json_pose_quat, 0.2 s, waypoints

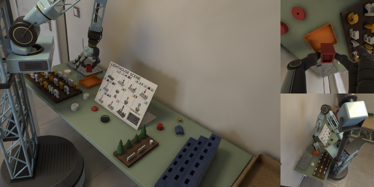R 393 301 160, -16 20 -97, -98 -11 14, 37, tips 0 -32 176, 30 97 176, 0 29 178, -30 105 172. Base. Camera 331 -1312 951, 24 81 -54, 97 -24 8
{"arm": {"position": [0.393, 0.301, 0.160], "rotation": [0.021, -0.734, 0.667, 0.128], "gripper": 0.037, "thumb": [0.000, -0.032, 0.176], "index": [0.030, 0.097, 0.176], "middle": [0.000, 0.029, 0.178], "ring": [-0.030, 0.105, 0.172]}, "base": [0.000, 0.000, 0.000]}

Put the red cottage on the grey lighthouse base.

{"arm": {"position": [0.399, 0.364, 0.148], "rotation": [0.029, -0.777, 0.611, 0.147], "gripper": 0.022, "thumb": [0.000, -0.023, 0.174], "middle": [0.000, 0.018, 0.175], "ring": [-0.030, 0.109, 0.169]}}
